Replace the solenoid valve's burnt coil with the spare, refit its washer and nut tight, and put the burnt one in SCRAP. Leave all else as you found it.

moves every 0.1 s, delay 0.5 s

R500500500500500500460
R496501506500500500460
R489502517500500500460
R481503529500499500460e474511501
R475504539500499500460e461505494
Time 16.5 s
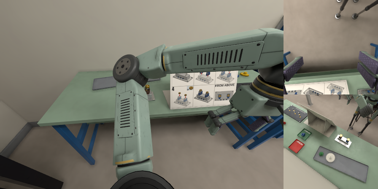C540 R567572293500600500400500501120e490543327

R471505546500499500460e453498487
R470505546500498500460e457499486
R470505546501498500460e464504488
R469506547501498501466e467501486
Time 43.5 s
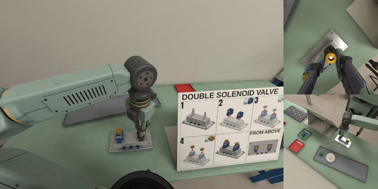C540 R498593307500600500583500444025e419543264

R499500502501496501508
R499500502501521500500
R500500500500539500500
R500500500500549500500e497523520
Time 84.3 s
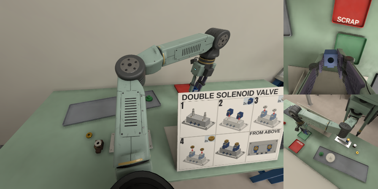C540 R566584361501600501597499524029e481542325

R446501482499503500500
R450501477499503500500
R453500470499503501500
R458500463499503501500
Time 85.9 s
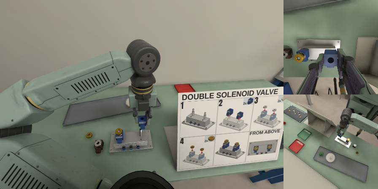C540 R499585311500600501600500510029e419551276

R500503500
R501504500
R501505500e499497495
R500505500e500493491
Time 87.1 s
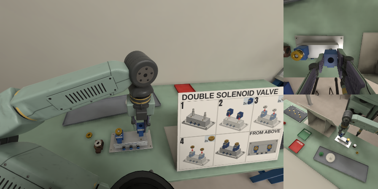C540 R498591308500600500600500509029e418550270

R500505500
R500505500
R500506500
R500505500
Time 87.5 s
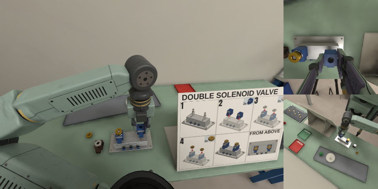C540 R498593308500600500600500509029e418551270

R500505500
R500505500
R500505500
R500505500
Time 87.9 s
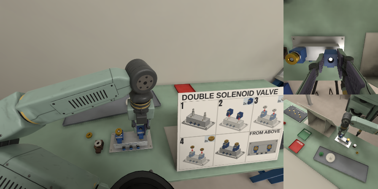C540 R498596308500600500600500509029e417552270

R500505500
R500505500
R500505500
R500504500
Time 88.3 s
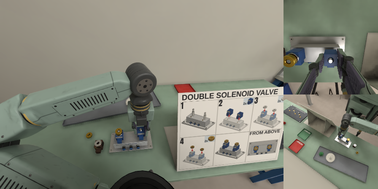C540 R498598308500600500600500509029e417552270

hold
hold
R500500500
hold
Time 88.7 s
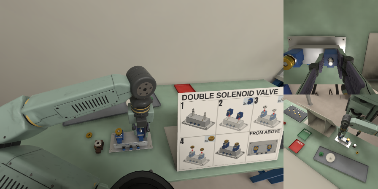C540 R498600308500600500600500509029e417554270

hold
hold
R500500500500500500514
R500500500500500500510
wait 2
R500498500
R500494500
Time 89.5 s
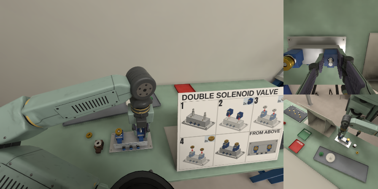C540 R498600308500600500600500509031e417554270

R500487500
R500478500
R493473500
R478478497
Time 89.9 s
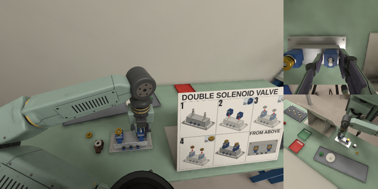C540 R498600308500600500600500509040e417553270

R463486494e489505458
R455494493e491498439
R453499492e496497437
R453501492e500501443
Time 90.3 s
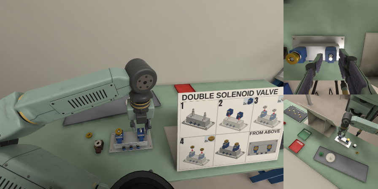C540 R497592308500600501600500509040e417550269

R452502492e504500445
R452503492e508498449
R457509493e509499457
R465522494e504511470
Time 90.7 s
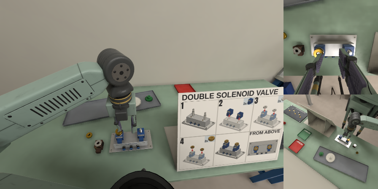C540 R479588305501600501600499509040e414552247

R476529496e499518482
R487528498
R495520500
hold
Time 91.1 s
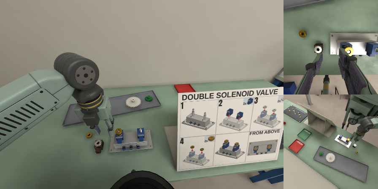C540 R459590301501600500600499509040e416552225

R500502500
hold
hold
R500506500500500500497
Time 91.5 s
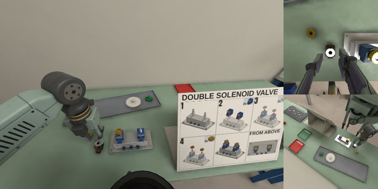C540 R452600300501600500600499509040e416558220

R500512499
R501514499
R501513499
R500507500
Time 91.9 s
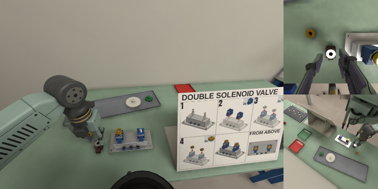C540 R452602300500600500600500509040e416559219

R500502500
hold
R500500500500500500486
hold
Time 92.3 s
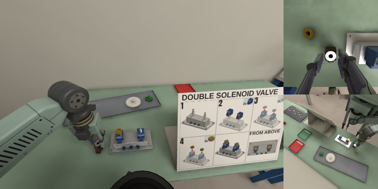C540 R452607300500600500600500509037e415562219

hold
hold
R500501500
hold
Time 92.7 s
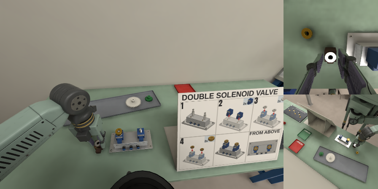C540 R452608300500600500600500509037e415562219

hold
hold
R500496500
R501488500
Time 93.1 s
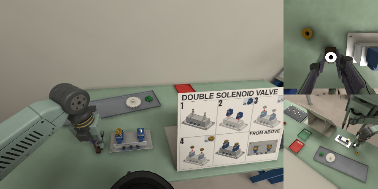C540 R452608300500600500600500509026e415562219

R504474501
R509463502
R521463503
R533469505
R543481507
R548492509e501480537
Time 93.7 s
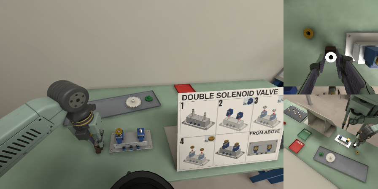C540 R453602300500600501600500509026e416559219

R551498509e498490548
R550500508e497497555
R550500508e500499561
R547501508e505497557
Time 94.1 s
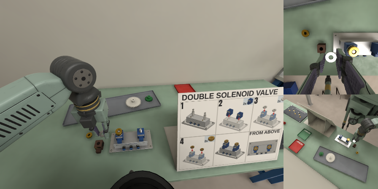C540 R465589302499600500600501509026e418547228

R536505506e505502546
R521508503e502509533
R509507501e499510517
hold
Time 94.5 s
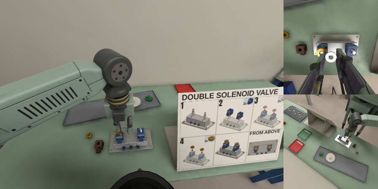C540 R487588306499600500600501509026e417543251

hold
hold
hold
R500502500
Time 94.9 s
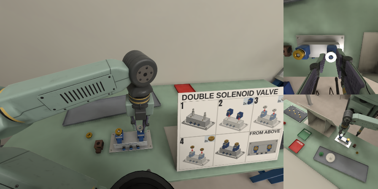C540 R498591307500600500600500509026e419545266

R500503500
R500505500
R500505500
R500506500
R500506500
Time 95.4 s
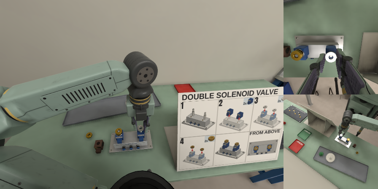C540 R498591307500600500600500509026e419545266

R500505500
R500505500
R500505500
R500504500
